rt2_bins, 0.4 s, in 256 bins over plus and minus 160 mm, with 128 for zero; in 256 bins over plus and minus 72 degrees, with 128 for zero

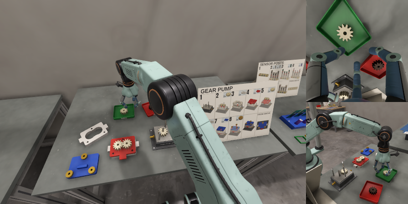R 603 167 77, -1 -2 -100, 23 -97 1, 53, tips 0 -41 147, 36 21 147, -18 10 147. Base. Camera 56 188 619, 69 -19 -70, -27 -96 0

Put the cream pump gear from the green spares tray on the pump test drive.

0 130 164 118 129 128 124 159 128 128 128 128 128 128 128 128 128 128 128 128
